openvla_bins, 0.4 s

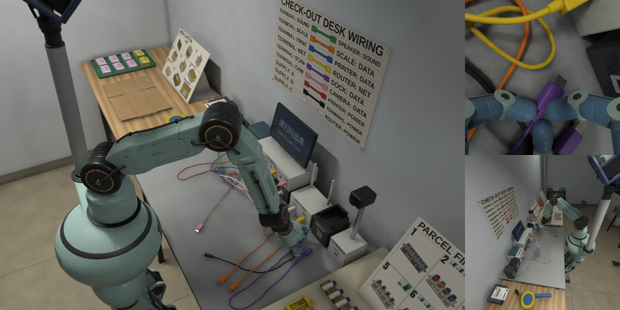R 233 311 1362, 43 51 75, 82 14 -56, 10, tips 0 -14 132, 11 6 132, -11 6 133. Base. Camera 1112, 0 -77 -63

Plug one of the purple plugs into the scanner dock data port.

128 124 125 128 128 128 0 128 131 126 124 125 124 132 125 125 128 128 128
